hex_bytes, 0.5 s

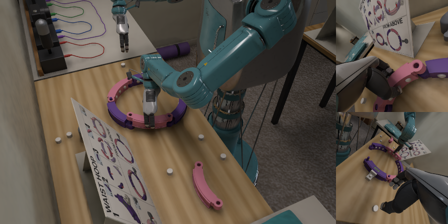R -192 770 1215, 0 100 1, 10 1 -100, 53, tips 15 13 125, 21 80 125, 4 81 126. L -65 849 809, 1 100 5, -4 -5 100, 27, tips 16 -21 124, 23 -63 125, 5 -63 125. Base. Camera 897, 0 70 71, 100 0 0

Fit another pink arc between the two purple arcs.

8008008008008008007458008008008008008008008008008007FD83280080280CDE5800800800800800800800800800800800800
